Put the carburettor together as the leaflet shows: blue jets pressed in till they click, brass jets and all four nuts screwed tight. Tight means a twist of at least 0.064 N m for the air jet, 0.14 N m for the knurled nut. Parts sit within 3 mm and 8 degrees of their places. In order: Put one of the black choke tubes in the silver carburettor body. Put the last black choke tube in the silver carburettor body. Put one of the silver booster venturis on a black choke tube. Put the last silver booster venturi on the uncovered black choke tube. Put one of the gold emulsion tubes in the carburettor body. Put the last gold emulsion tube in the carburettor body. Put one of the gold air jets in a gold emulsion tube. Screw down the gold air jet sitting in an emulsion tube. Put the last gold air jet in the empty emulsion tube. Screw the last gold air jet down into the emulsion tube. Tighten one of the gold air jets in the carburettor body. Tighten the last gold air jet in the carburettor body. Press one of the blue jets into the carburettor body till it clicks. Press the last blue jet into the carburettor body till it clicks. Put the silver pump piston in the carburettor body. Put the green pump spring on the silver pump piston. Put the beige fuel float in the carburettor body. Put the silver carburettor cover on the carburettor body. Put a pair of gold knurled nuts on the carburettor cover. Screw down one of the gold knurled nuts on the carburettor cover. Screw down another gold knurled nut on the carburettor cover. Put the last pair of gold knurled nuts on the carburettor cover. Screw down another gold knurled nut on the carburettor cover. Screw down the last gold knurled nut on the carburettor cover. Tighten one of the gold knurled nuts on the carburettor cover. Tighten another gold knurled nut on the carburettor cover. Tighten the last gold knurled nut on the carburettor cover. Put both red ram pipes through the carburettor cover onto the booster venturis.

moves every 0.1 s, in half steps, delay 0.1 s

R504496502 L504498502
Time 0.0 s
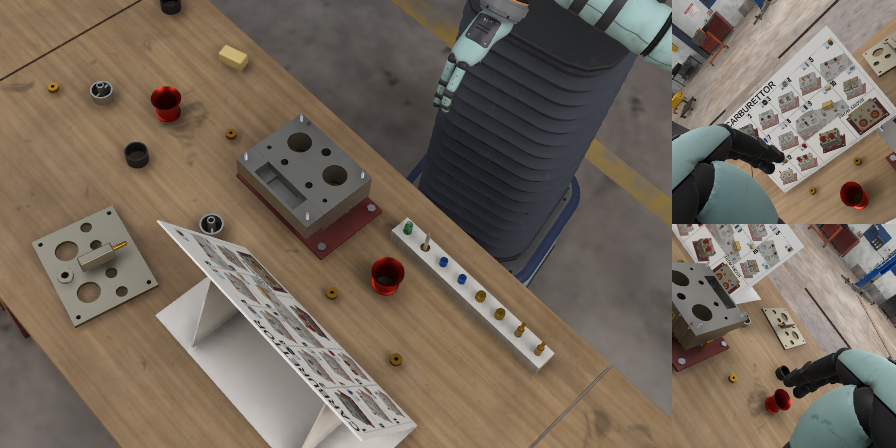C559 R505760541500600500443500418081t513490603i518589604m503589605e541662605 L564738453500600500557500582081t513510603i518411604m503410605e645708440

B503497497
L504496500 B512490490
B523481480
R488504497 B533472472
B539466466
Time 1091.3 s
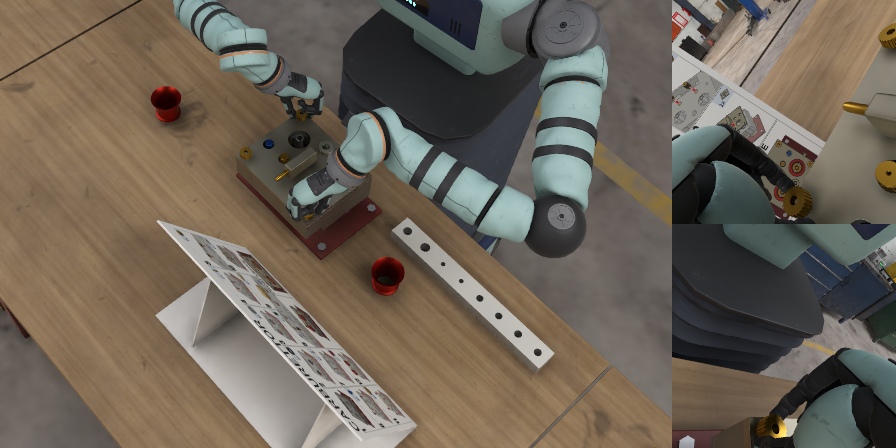C559 R509804484500600500600500505007t513525604i513552605m506537559e458785542 L513803435500600500591501542013t512479604i513442605m505464562e600763409

hold
Rm500500497
hold
hold
Rm500500498
hold
hold
Rm500500498
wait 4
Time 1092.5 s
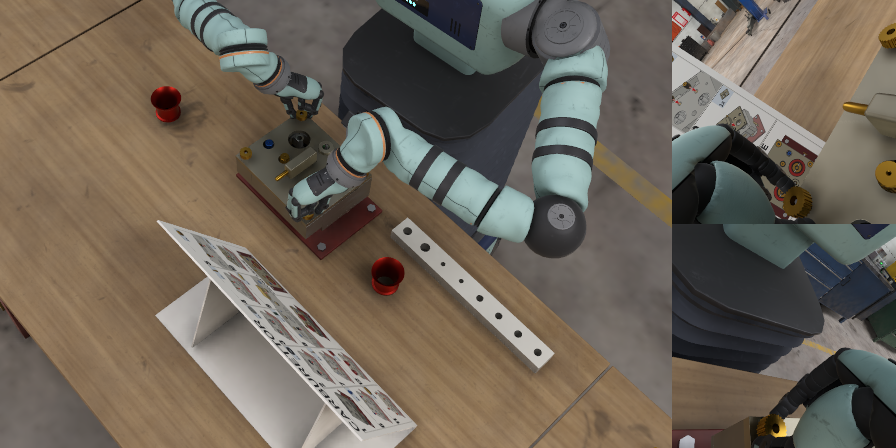C559 R509804484500600500600500505007t513525605i514552605m506537553e458785542 L513803435500600500591501542013t512479604i513442605m505464562e600763409

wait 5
R502500502500504500500
R502500502500516500500
R500500502500526500500
R500500502500530500500
R502500502500532500500
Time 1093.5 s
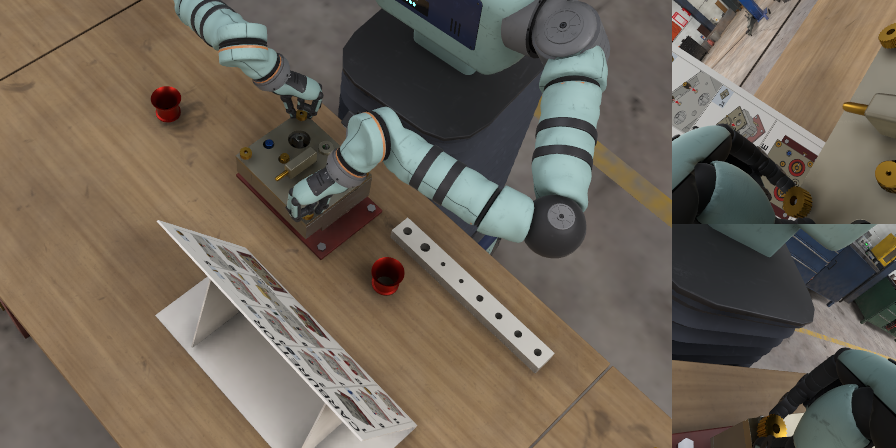C559 R509804484500600500599500489006t512525604i514551605m506537553e458786545 L513803435499600500591501542013t512479604i513442605m505464562e600763409

R500500500500532500500
R500500500500530500500
R500500500500530500500t505514496m500501500
R502500500500532500500
R502498502500490500500
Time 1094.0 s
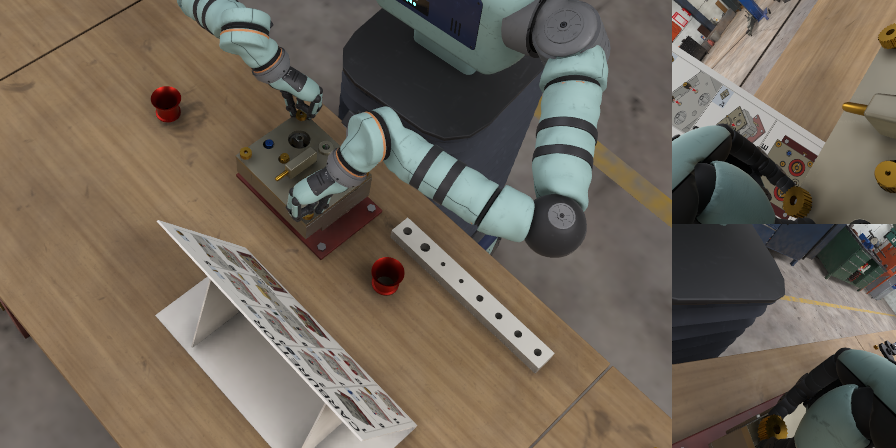C559 R509804484500600500592500461006t509525604i514550605m506538553e458788551 L513803435500600500591501542013t512479604i513442605m505464562e600763409

hold
Rt508514496
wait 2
R502496502500500500500t504509498i500493498
Rt501501500i500499500
Rt500499500i500501500
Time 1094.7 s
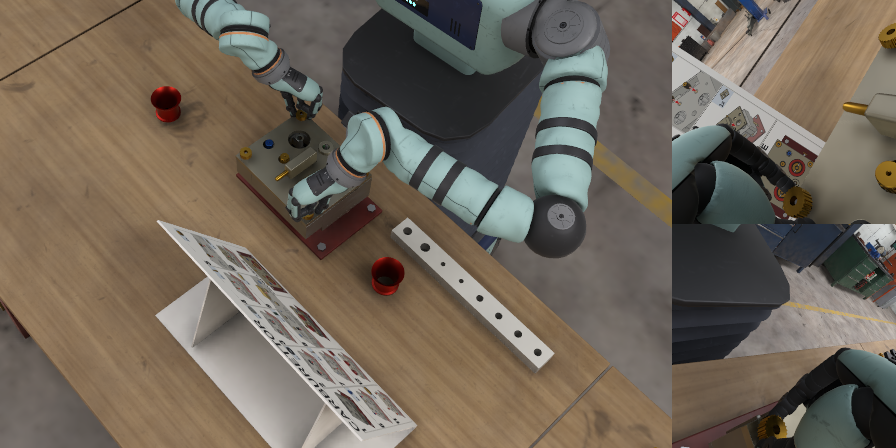C559 R509804484500600501596500471006t511526605i514550605m506538553e457787549 L513803435500600500591501542013t512479604i513442605m505464562e600763409

R502498502t499497500i500503500
Rt499496500i500504500
Rt500496500i500504500
Rt501498500m500499503
Ri499502500m500500505
Rt502500500
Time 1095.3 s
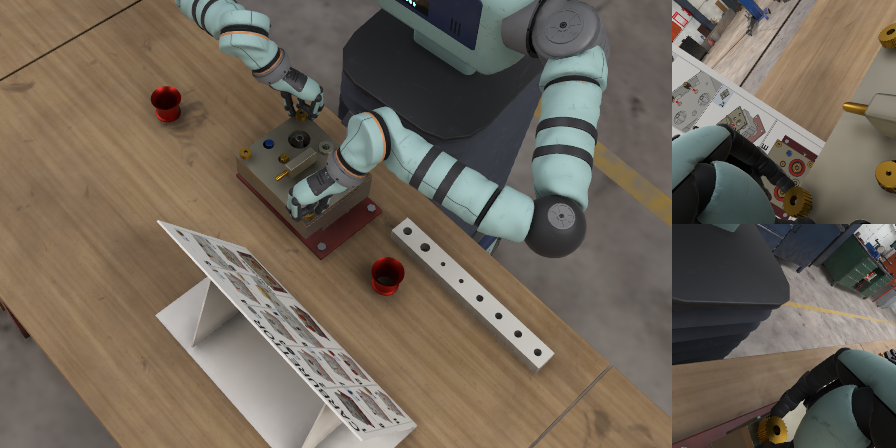C559 R509804484500600501596500471013t511521605i514555605m506537554e457787549 L513803435500600500591501542013t512479604i513442605m505464562e600763409

Ri499501500m499500505
Rm499500502
Rt501501500m500500502
Rm500500502
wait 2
Rm500500501
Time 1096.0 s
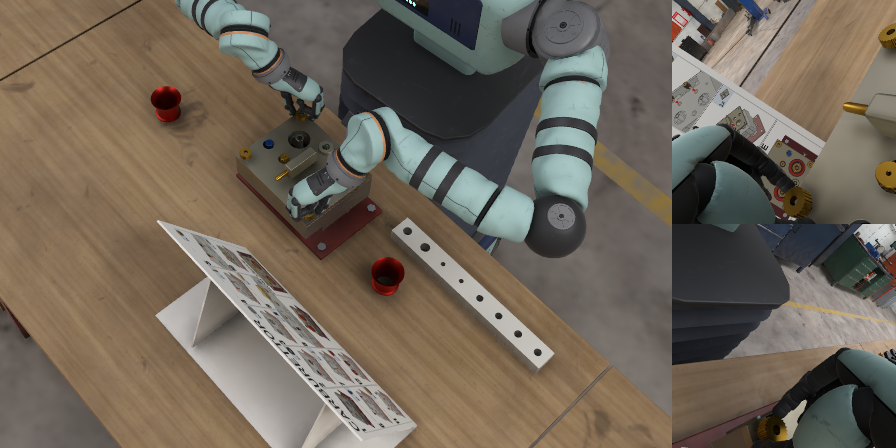C559 R509804484500600501596500471012t513522605i513557605m505537561e457787549 L513803435500600500591501542013t512479604i513442605m505464562e600763409

hold
hold
Rm500499501
R500498502500498500500
hold
R502496500500498500500
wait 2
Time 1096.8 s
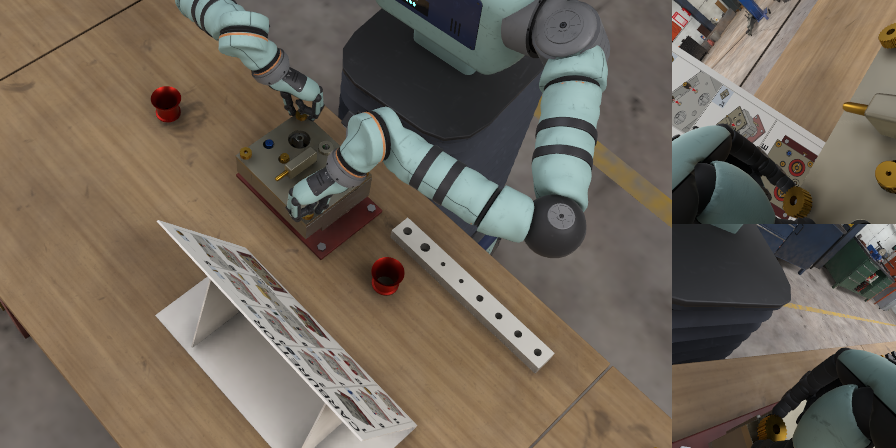C559 R509804484500600501596500472012t513522605i513557605m505536562e457787549 L513803435500600500591501542013t512479604i513442605m505464562e600763409

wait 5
Rt500505500i500496500
hold
Rt500503500i500495500
Rt500499500i500495500
R502498502t500502500i500498500
R502500502t500507498i500495498
Rt501512497i502491497m500500498
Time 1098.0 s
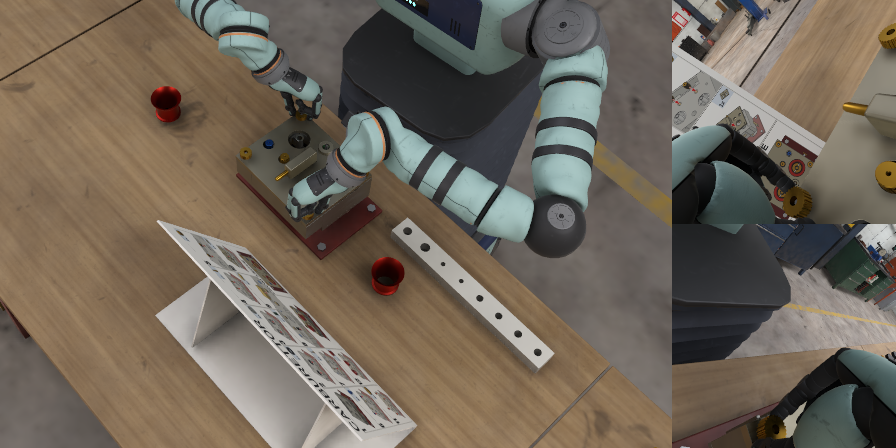C559 R509804484500600501596500472008t513524605i513552606m505536562e457787549 L513803435500600500591501542013t512479604i513442605m505464562e600763409

R500500502t501515496i502488496m500500497
hold
R502500502i501491497m500500497
Rm500500497
Rt502512496
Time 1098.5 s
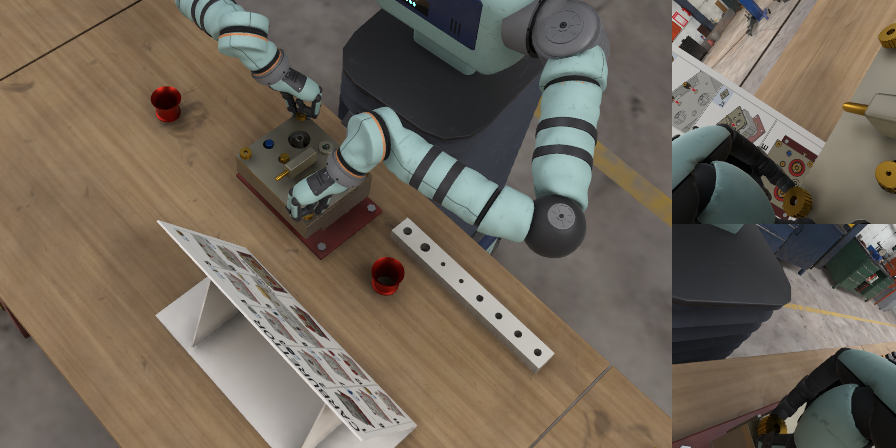C559 R509804484500600501596500472001t512529604i513548605m505537559e457787549 L513803435500600500591501542013t512479604i513442605m505464562e600763409

Rm500500497
hold
R502498500m500500497
hold
R502500502
Rm500501499
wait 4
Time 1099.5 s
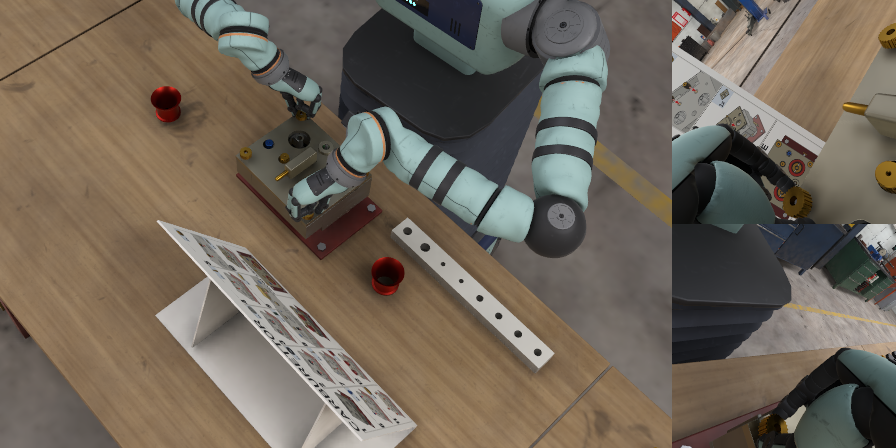C559 R509804484500600501596500472001t512529604i513548605m505538553e457787549 L513803435500600500591501542013t512479604i513442605m505464562e600763409

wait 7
R502498500500502500500
R502500500500510500500
R502500502500516500500
R502500502500518500500
R502500500500520500500
R500498500500520500500
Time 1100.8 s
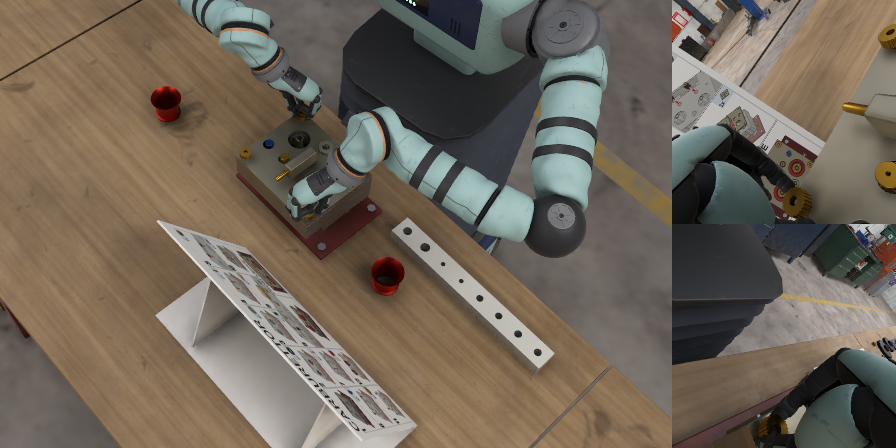C559 R509804484500600501592500461001t510529604i513548605m505538553e457787551 L513803435500600500591501542013t512479604i513442605m505464562e600763409

R500500502498518500500
R502500500498518500500
R502500500500520500500
R500500500500518500500
R500500500500512500500t507511497m500500499
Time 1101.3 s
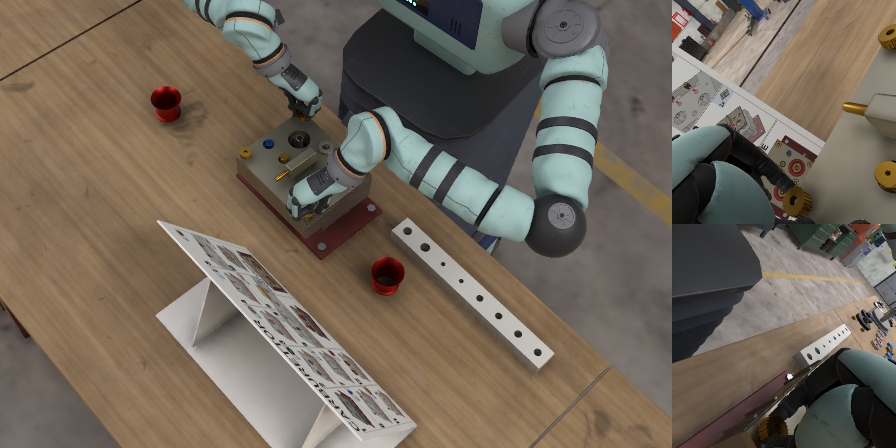C559 R509804484501600500584500446001t509529604i514548604m505538553e457788554 L513803435500600500591501542013t512479604i513442605m505464562e600763409

R500500500500508500500
R500498500500500500500
hold
hold
hold
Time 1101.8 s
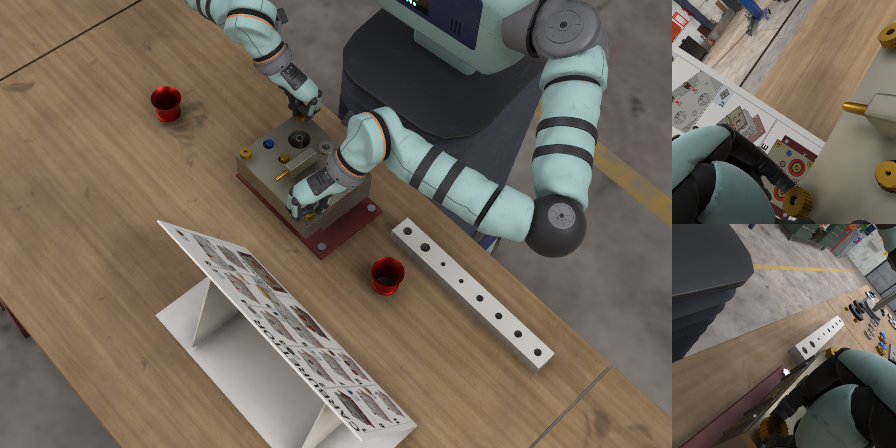C559 R509804484501600500582500443001t509529604i514548605m505538552e457788555 L513803435500600500591501542013t512479604i513442605m505464562e600763409

Rt508512497
Rt508511497i501492497
Rt504505499i501496499
Rt499500500i500500499
R502498502t500499500i500501500
Rt500498500i499502500
Rt501498499i500502500
Rt501497500i500503500
Rt501496500i500505500
Rt500497500
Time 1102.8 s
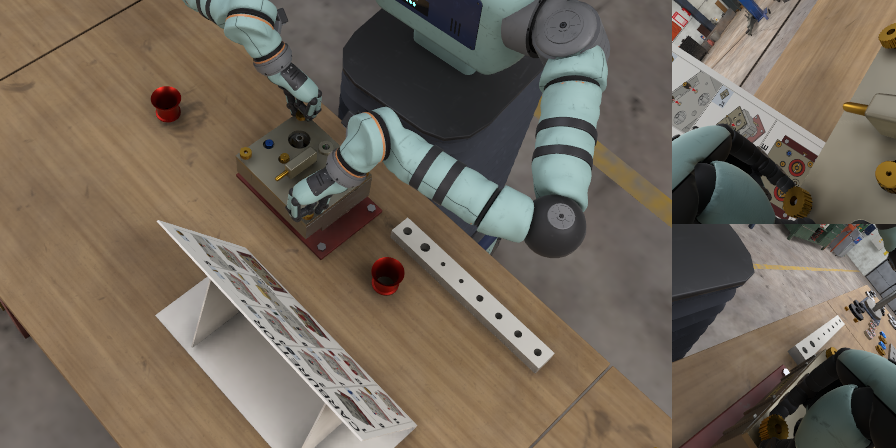C559 R509804484501600500582500443006t509526604i514551604m505538552e457788555 L513803435500600500591501542013t512479604i513442605m505464562e600763409

Ri499504500
Ri500501500
Ri500499500m500500501
Rt502499500i500500501m500499504
hold
hold
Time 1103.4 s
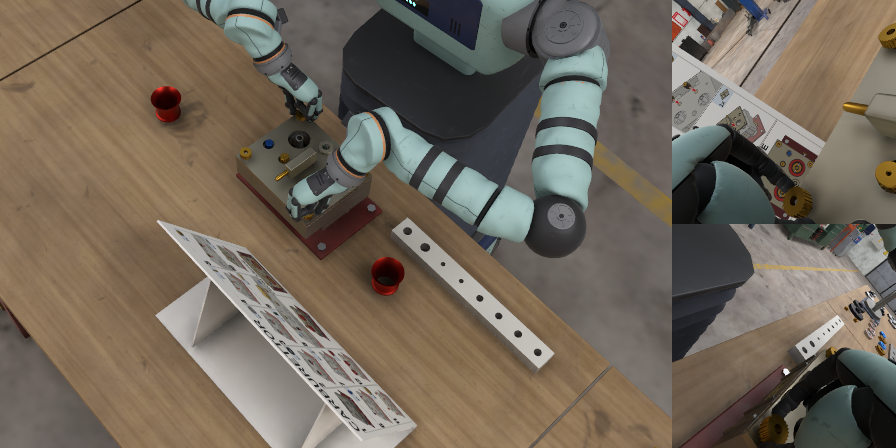C559 R509804484501600500582500443010t510523604i513555605m505537555e457788555 L513803435500600500591501542013t512479604i513442605m505464562e600763409

hold
hold
R502496502t500497501i499505500m500500502 Lt501504500i500496500
R502494502t501495501i499508500
R502492500 Li500497500
R500490500t502497500i500503500m500500502 L502494502
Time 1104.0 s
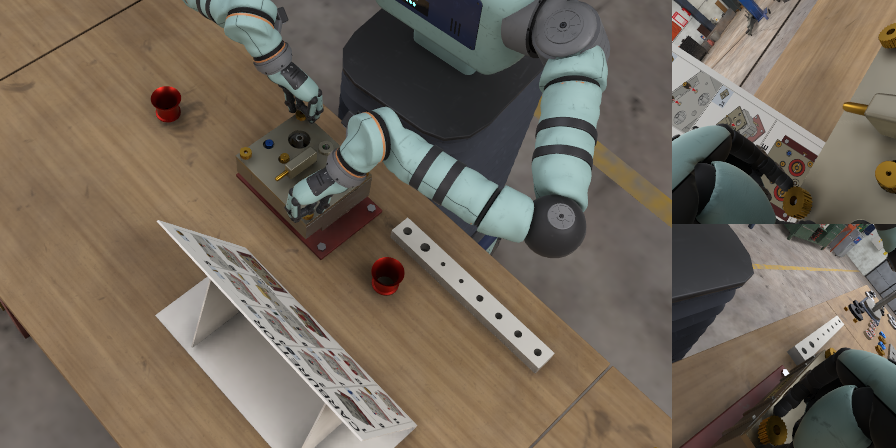C559 R509803484501600500582500443017t511519605i512561605m505536558e457787554 L513803435500600500591501542018t513482604i513439605m505464562e600763409

R500488502m500500504
R500488502500496500500 L500496502
R502490502500492500500 L500496502
R502494502500488500500 L500494500
R504496502500484500500 L502494500
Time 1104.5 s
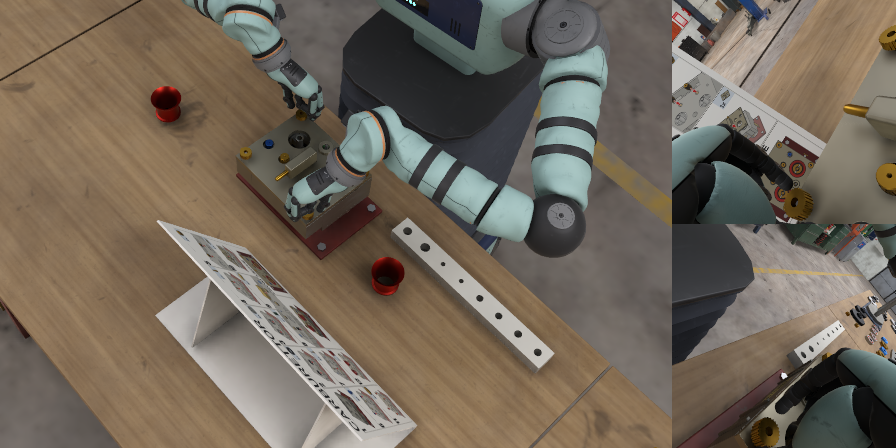C559 R509801484501600500585500448019t513518604i513562605m505536562e456785553 L513803435500600500591501542019t513482604i513439605m505464562e600763409

R504496502500484500500 L502494502
R502496502500484500500 L502494502
R500494502500484500500 L502494500
R500494502498484500500 L502492500
R500496502498484500500 L502492502
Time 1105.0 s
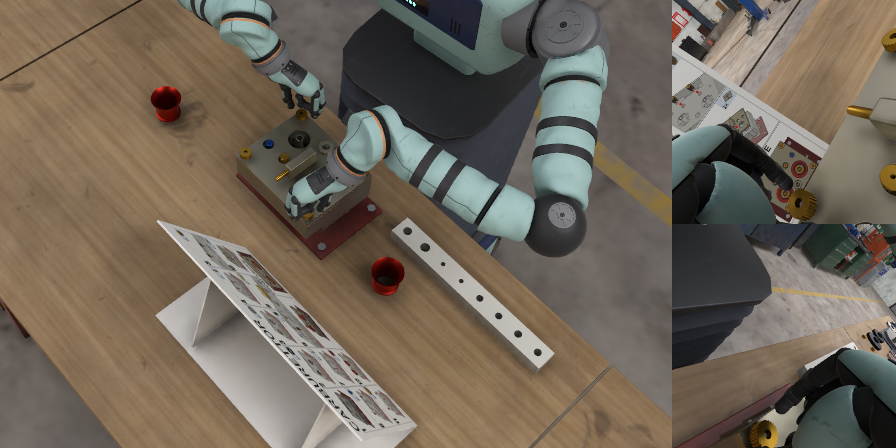C559 R509801485501600500592499462019t513518604i513562605m505536562e456784551 L513802434500600500591500542019t513482604i513439605m505464562e600762409

R502496502500484500500 L502492502
R502494502500484500500 L502492502
R500494502500484502500 L500492502
R500496502500482502500 L500492502
R502494500500482500500 L502494502
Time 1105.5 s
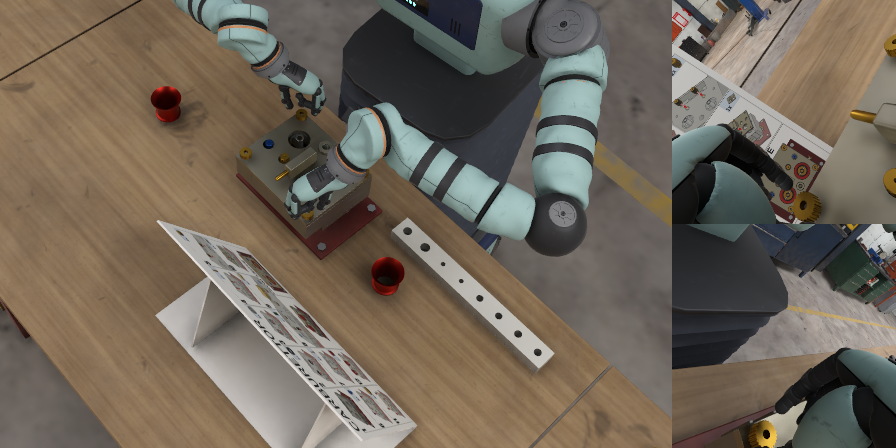C559 R509800485500600500597500477019t513518604i513562605m505536562e455782548 L513800434499600500591501542019t513482604i513439605m505464562e600761409

R502494500500484500500e504500483 L504494502500498500500
R502494502500484500500 L502494502
R502496502500484500500 L500496504
R500496502500484500500 L498494504500498500500
R500496502500484500500 L498492502
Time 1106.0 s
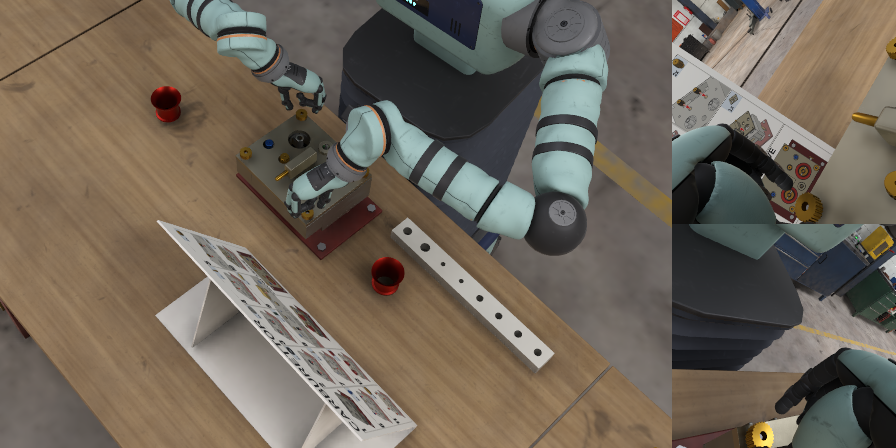C559 R509799485501600500600499493019t513518604i513562605m505536562e455781544 L513799435500600500590500543019t513482604i513439605m505464562e599760409

R502496502500484502500 L500494502500498500500
R502494502500484502500 L500494502
R502494502500484500500 L500494502
R500496502500486500500
R500496502500490500500 L500496502500498500500
